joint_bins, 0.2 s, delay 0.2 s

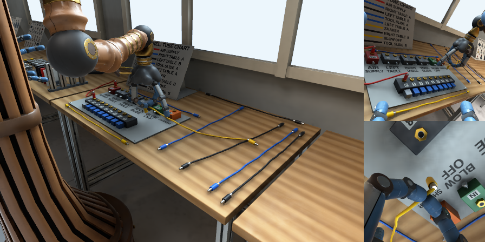R joints -62 -27 33 117 14 -93 32, 371 -190 87, 0 0 -100, 100 2 0, 0, tips 0 -9 166, 121 0 174, 0 9 166, -120 0 174. L joints 13 -56 33 98 126 -90 34, 122 297 244, 84 -55 2, -19 -26 95, 195, tips 0 110 179, 110 0 179, 0 -109 179, -109 0 179. Torso joints 622. Camera -220 -1006 505, 63 64 -44, 72 -70 0

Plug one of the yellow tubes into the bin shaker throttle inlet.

128 128 128 128 128 128 128 1 128 128 128 128 128 128 128 128 128 128 128 128 128 128 128 128 128 128 128 255 128 128 128 128 128 128 128 128 128 128 128 128 128
